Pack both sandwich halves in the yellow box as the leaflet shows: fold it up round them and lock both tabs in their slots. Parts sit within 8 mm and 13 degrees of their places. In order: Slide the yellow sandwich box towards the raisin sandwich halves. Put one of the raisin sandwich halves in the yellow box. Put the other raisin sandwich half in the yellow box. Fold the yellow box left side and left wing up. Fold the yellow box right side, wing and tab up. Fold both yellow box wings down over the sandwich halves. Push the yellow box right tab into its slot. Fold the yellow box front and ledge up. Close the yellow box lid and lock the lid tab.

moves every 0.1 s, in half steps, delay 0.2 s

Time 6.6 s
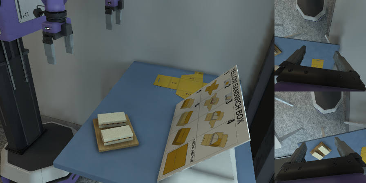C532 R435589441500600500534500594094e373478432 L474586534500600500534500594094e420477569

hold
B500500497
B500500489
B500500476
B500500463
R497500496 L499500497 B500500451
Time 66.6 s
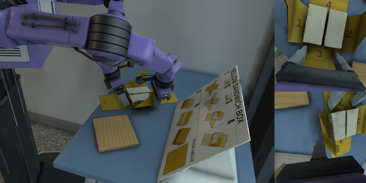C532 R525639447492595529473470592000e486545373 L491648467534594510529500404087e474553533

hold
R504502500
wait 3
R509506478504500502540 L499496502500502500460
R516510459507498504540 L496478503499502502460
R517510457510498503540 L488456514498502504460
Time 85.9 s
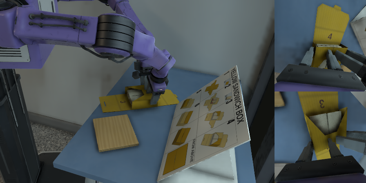C532 R521641462490594533474466590050e488547382 L515641482510594468526467410044e463551557

R496502509500494500500 L494504504500492500500
R492502516500486500500 L486504511500486500500
R488502528500476500500 L473502518499476502500
R484502537500468500500 L463502524499468502500
R480502544500462500500 L457502528499462502500
R478500545500460500500 L454502529500460500500
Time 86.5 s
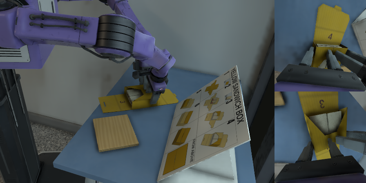C532 R520641463489594532469466589051e488547384 L514641483512594469531467411044e462550559

R479500541500464500500 L459502524500464500500
R483500534502470501500e499522529 L466500519500470500500
R491492518502480501500 L474492516
R500482504500490500500 L482482513502490501500
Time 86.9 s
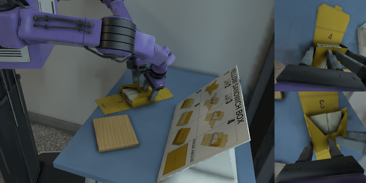C532 R518641468483594529454466582051e488550390 L508641487517594471546466418044e457549564

R506466492490496493500 L489466513512496508500
R510456485480498486500 L491456509520498514500
R508460488480500486500 L495462506520500514500
R506476492486500488500
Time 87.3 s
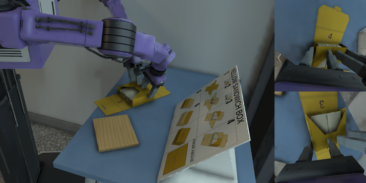C532 R517639471481594527446467577050e488550392 L504639490519595474555467423044e455548567

hold
hold
hold
hold
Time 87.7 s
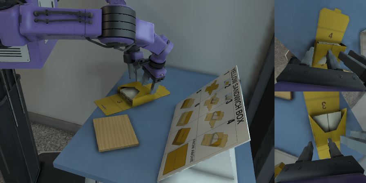C532 R518634470487597519444477579050e488544393 L503635490514597482557477421044e457543564

R493498492500492500460 L503498499502506501460
R487498485499484497460 L505498498504514500460
R478496473499472497470 L510498498507526499467
R470496462498462495500e498490463 L513498497508536497500
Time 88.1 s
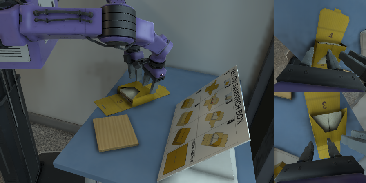C532 R518634469487597518443478579030e488543393 L503634490513597482557478421033e457543564

R464494455499454493500e498494454 L515498496508544497500
R462494452499450493500 L517498497510548498500
R462492452497448492500 L517496497510550498500
R460494451497448492500 L517496497512550499500
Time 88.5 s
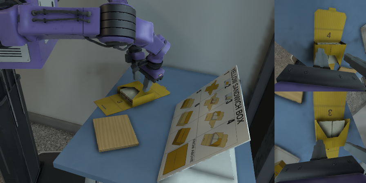C532 R514634465487598516430480569000e488542389 L505634490511598484543481412000e459542562

R460494451497446492500 L517496497510550498500
R460494451497446492500 L517496497510550498500
R459494453499446493500e491492455 L517498497510550498500
R456496453499448493500e490492457 L517498497510552498500
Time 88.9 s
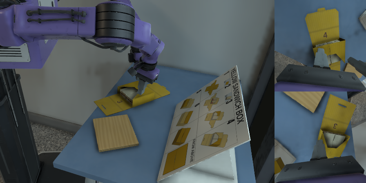C532 R509633458488599512415483550000e487540382 L507634490508599486522485404000e462540559

R447500462499448493500e491496464 L518498496512550499500
R437506470497448492500e493496474 L519498494510550498500
R425510480497448492500e495498479 L519500494510550498500
R417514487497448492500 L517502493510550498500
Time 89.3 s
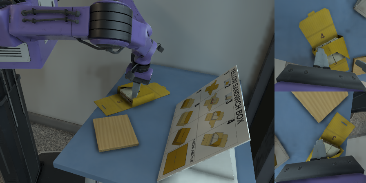C532 R502632450489599508403488521000e486538375 L510633489506599490492491401000e464539555

R412516492497448492500 L517502493511550496500
R411516494499448493500 L517504493511550496500
R411516494499448493500e503500508 L517504493511550496500
R411516495499446493500e504506511 L517504493512550499500
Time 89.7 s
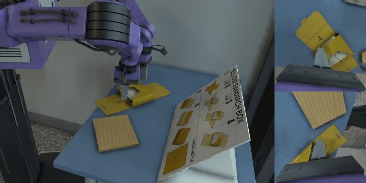C532 R490634448492600504400493494000e485538373 L513634488504600494466496406000e467538550

R411518495497446492500e506508514 L516504490512550499500
R411520495497448492500e507510526 L516504490512550499500
R418526495499452493500e507516526 L518504491510550498500
R428532497499458493500e509520527 L519508494510548498500
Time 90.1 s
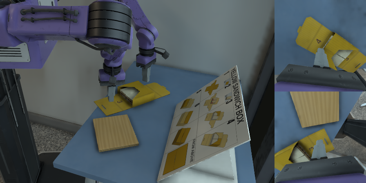C532 R477636447496600501406496467000e486538375 L516634487504600499443502418000e469537546

R447540498500470496500 L521524499508540497500
R469542500499480497500 L521544502505532498500
R485534499 L514564503
R496522500 L507574499
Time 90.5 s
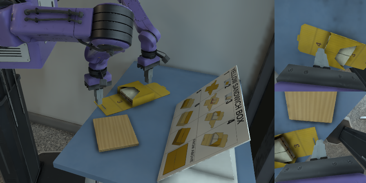C532 R465641446500600500416500446000e487541379 L518635486506600503424506435000e471537541

R499518502 L497566496
R500520500 L490552493
R500526500 L490534493
R500526500 L493524496
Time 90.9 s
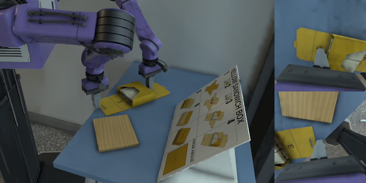C532 R463645447500600500418500442000e488544381 L520645486506600504419507442000e473544538

R502520501 L496516498
R500512500
hold
hold
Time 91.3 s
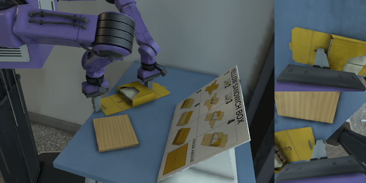C532 R463649447500600500418500442000e488546382 L519649485507600504419508442000e473546537

hold
R510502507
R515504514
R516504517
hold
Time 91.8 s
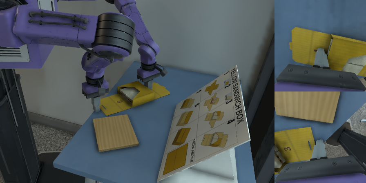C532 R463649447500600500418500442000e488547382 L519649485507600504419508442000e473546537

R507500508
R506496505e500500496
R506492505e500500491
R504490504 L496512498499500502500
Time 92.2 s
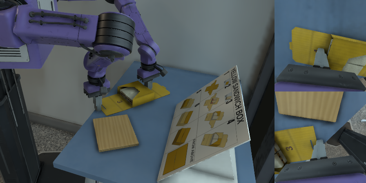C532 R465649448500600499418499442000e488547383 L519649485507600504419508442000e473546537

R497490496
R489494490
R487504489
R490514493
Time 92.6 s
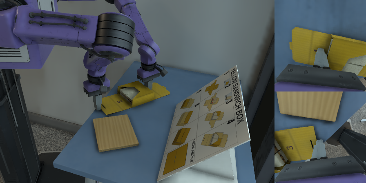C532 R464648448500600499418500442000e488547383 L519649485507600504419508442000e473546537

R505514503
R515510510
R519504512
hold
